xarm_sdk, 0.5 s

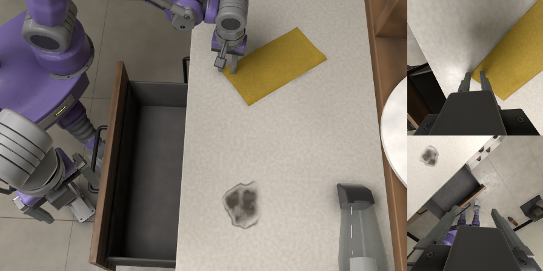R 425 -38 1196, 0 0 -100, 0 -100 0, 80. L 298 460 894, 0 0 -100, 81 59 1, 22. Camera 698 6 1899, -27 26 -93, 67 74 1
right.set_servo_cartesian([425.4, -38.4, 1195.9, -180.0, 0.0, 0.0])
right.set_gripper_position(850)
left.set_servo_cartesian([298.3, 459.6, 894.3, 179.7, 0.0, 126.1])
left.set_gripper_position(232)

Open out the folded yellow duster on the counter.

right.set_servo_cartesian([425.6, -38.2, 1196.0, -180.0, 0.0, 0.0])
left.set_servo_cartesian([298.3, 459.6, 893.3, 179.7, 0.0, 126.1])
left.set_gripper_position(85)
